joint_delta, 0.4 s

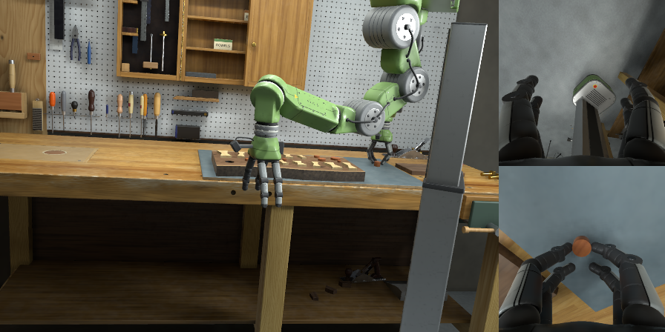R joints 81 -3 62 29 33 -106 -42, 155 -652 905, 0 -1 -100, 100 -9 0, 26, tips 19 -21 147, 18 21 147, -18 19 147, -18 -19 147. L joints 51 -29 72 63 51 -136 131, 310 478 983, -1 0 -100, 65 -76 0, 126, tips 18 74 147, 18 -74 147, -18 -74 147, -18 74 147. Torso joints 842. Base. Camera -87 1599 1315, 35 -91 -22, -92 -38 8

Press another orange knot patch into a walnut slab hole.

R500500500500500500500483t500507498i500490497m500493497r500507497 L500500500500501500500500 B500500500
